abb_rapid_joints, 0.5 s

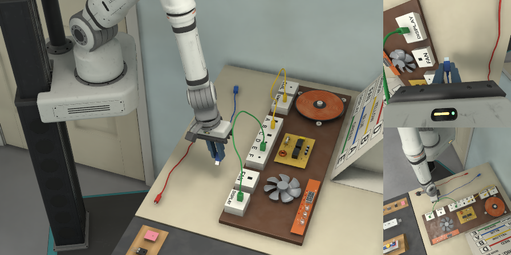R joints 45 39 127 50 8 29, 387 -296 102, 18 -4 -98, -81 56 -17, 15. Torso joints 614. Base. Camera 227 -1627 1399, 5 75 -66, 99 -10 -4
MoveAbsJ [45.1,38.9,127.2,50.4,7.8,29.3], vmax, fine, tool0;
g_MoveTo 14.9;
Set_torso [614.3];
Set_base [0.0,0.0,0.0];

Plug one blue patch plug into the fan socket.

MoveAbsJ [55.1,50.4,100.6,42.3,52.6,32.2], vmax, fine, tool0;
g_MoveTo 0.0;
Set_base [-0.3,0.0,0.0];
